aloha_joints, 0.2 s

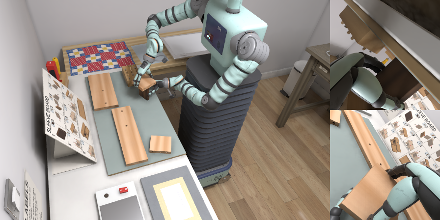R joints 46 44 -60 119 56 -84 80, 418 -73 984, -1 4 -100, 91 41 0, 81, tips 13 -19 100, 18 90 104, 4 89 106. L joints 29 3 -80 78 -40 -80 35, 412 -81 917, 92 38 -8, -38 92 1, 64, tips 12 2 104, 17 -74 105, 3 -75 105. Torso joints 369. Base. Camera 746 980 1867, -29 -65 -70, -93 36 5
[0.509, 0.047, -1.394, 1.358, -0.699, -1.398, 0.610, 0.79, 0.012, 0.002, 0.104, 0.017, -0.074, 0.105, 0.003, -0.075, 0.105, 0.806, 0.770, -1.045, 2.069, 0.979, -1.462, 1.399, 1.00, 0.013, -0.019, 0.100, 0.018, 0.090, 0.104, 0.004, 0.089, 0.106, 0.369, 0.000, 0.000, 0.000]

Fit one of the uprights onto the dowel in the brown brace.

[0.509, 0.046, -1.394, 1.356, -0.698, -1.398, 0.609, 0.61, 0.014, -0.037, 0.099, 0.017, -0.048, 0.102, 0.004, -0.061, 0.102, 0.801, 0.769, -1.047, 2.064, 0.972, -1.455, 1.395, 1.00, 0.011, -0.007, 0.103, 0.017, 0.072, 0.107, 0.004, 0.077, 0.107, 0.369, 0.000, 0.000, 0.000]
